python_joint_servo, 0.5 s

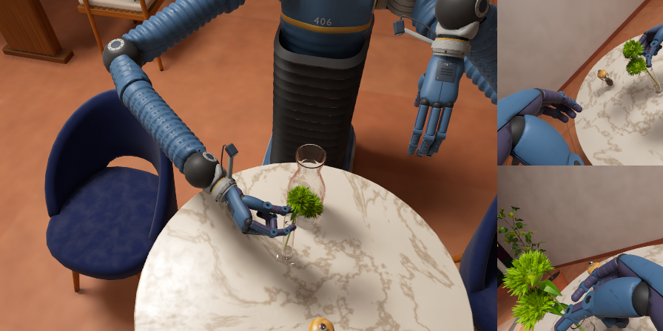R joints 90 37 -86 90 134 -14 30, 856 51 203, -19 96 -23, 98 19 0, 18, tips 16 17 144, 15 64 142, 6 36 77, -9 31 69. L joints 82 44 -34 117 61 -115 48, 673 272 371, 0 0 -100, -100 0 0, 116, tips 15 27 139, 23 -111 142, 6 -111 142, -11 -112 137. Torso joints 230. Camera 1329 116 1003, -59 -19 -79, -27 96 -4
right.servo_j([1.567, 0.649, -1.501, 1.569, 2.330, -0.242, 0.523])
right.gripper.move(0.018)
right.move_thumb(0.016, 0.017, 0.144)
right.move_index(0.015, 0.064, 0.142)
right.move_middle(0.006, 0.036, 0.077)
right.move_ring(-0.009, 0.031, 0.069)
left.servo_j([1.436, 0.760, -0.588, 2.038, 1.063, -2.012, 0.834])
left.gripper.move(0.116)
left.move_thumb(0.015, 0.027, 0.139)
left.move_index(0.023, -0.111, 0.142)
left.move_middle(0.006, -0.111, 0.142)
left.move_ring(-0.011, -0.112, 0.137)
torso.move(0.230)

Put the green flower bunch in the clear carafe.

right.servo_j([1.548, 0.653, -1.473, 1.553, 2.333, -0.268, 0.506])
right.gripper.move(0.016)
right.move_thumb(0.015, 0.018, 0.145)
right.move_middle(0.006, 0.035, 0.079)
right.move_ring(-0.009, 0.031, 0.070)
